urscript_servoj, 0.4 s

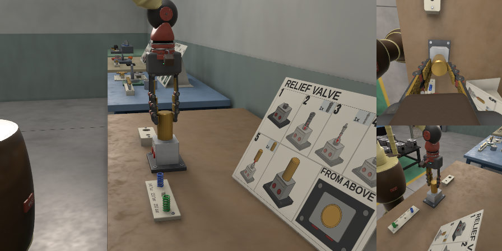R joints -16 11 29 96 1 43 -88, 552 149 998, 1 1 -100, 97 23 1, 44. Torso joints 255. Camera 554 -854 1250, 6 96 -27, 100 -6 0
servoj([-0.2726, 0.1988, 0.5029, 1.6819, 0.0122, 0.7453, -1.5355])
rq_move(171)
set_torso([0.255])

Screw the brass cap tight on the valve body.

servoj([-0.2720, 0.2042, 0.5004, 1.6764, 0.0195, 0.7537, -0.6884])
rq_move(182)
